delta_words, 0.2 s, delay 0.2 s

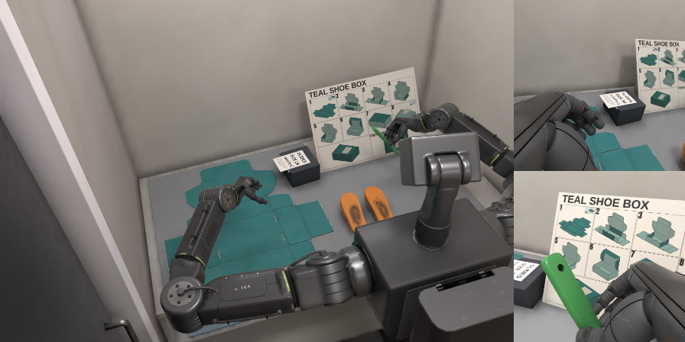R 345 1007 1231, -61 78 -16, -26 0 97, 16, tips 16 21 105, 15 52 105, 0 47 104, -10 41 100, -23 45 92. L -75 963 975, 70 69 19, 27 0 -96, 54, tips 12 -6 105, 18 -72 106, 3 -73 105, -10 -73 102, -24 -76 91. Base. Camera 1203, -6 67 74, 100 9 0

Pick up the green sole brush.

R left 34 up 27 near 25 tipnear 2 tipleft 8 close 15t498536484i502478490m504487492r500499500l500501500 L right 58 down 13 away 33 tipaway 3 tipright 11 open 1t500500500i500500500m500500500r500500500l500500500 B500500500
